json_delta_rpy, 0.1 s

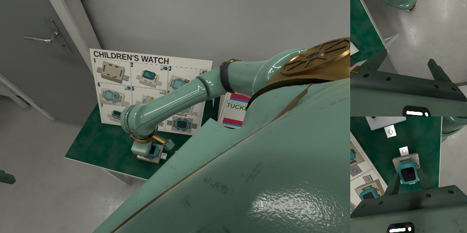R 306 -136 53, 0 1 -100, -50 86 0, 46. L 411 221 237, 0 0 -100, 0 100 0, 110. Base. Camera 91 -49 629, 36 -37 -86, -72 -70 0

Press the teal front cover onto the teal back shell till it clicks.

{"right": {"grip": 0.33}}
